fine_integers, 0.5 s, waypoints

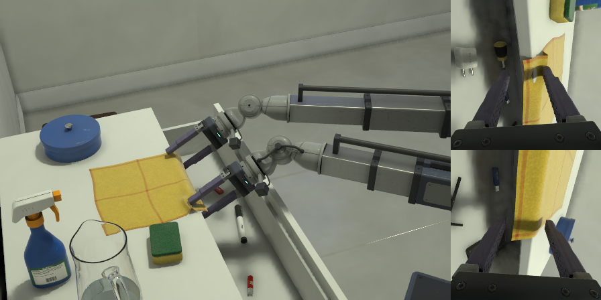R 909 214 154, 62 62 -48, 34 34 88, 61. L 765 362 154, 63 62 -48, 34 34 88, 52. Camera 223 1296 1124, 36 -72 -60, -90 -43 -3
90880,21419,15397,9316,22228,13169,6129,76458,36232,15435,9275,22210,13159,5177

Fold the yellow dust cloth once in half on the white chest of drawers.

91416,21858,15503,9300,22189,13185,6165,76964,36789,15580,9292,22163,13259,6175
